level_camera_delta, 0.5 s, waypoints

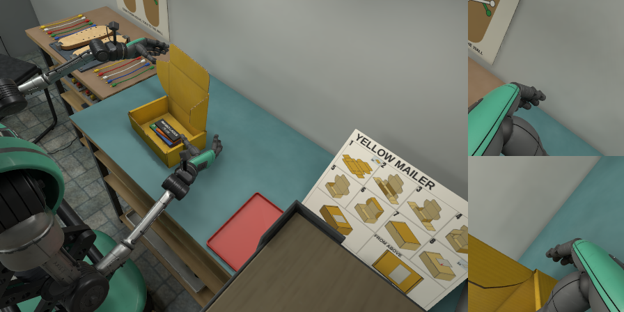R -41 754 699, -25 10 96, 96 15 23, 96, tips 21 -13 123, 21 104 125, 4 106 125, -13 107 122, -28 104 102. L -208 663 1030, 93 36 -7, -8 0 -100, 96, tips 15 13 122, 21 -106 124, 4 -106 126, -13 -106 121, -28 -105 102. Base. Camera 826, 7 76 64, 100 -10 0

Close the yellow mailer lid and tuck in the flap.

R500509500499500500500t490502501i500502500m500500500r500499500l500500500 L508499498500499500500t500499501i500500500m500500500r500500500l500500500 B500500500
